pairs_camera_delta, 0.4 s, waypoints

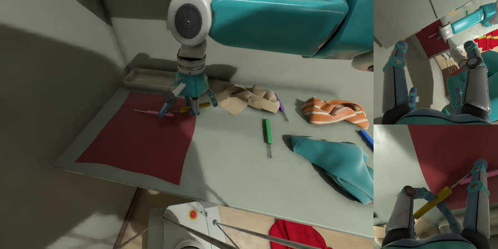R 10 -45 372, 0 62 79, -27 -76 60, 9, tips 0 -11 110, 87 0 116, 0 11 111, -80 0 120. L -80 -369 -54, 0 62 79, 99 -11 9, 126, tips 0 73 123, 73 0 123, 0 -73 123, -73 0 123. Base. Head -8 52. Camera 1090, 0 -61 -79

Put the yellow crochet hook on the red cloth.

R: position x=-61 y=-14 z=+16 rotation rx=+0.1 ry=+11.5 rz=+15.4 grip=-9 thumb thumb_x=+0 thumb_y=+3 thumb_z=-2 index index_x=-1 index_y=+0 index_z=+1 middle middle_x=+0 middle_y=-4 middle_z=-3 ring ring_x=+0 ring_y=+0 ring_z=+0 | L: position x=+0 y=+0 z=+0 | base forward=+0 left=+0 turn_left=+0.0
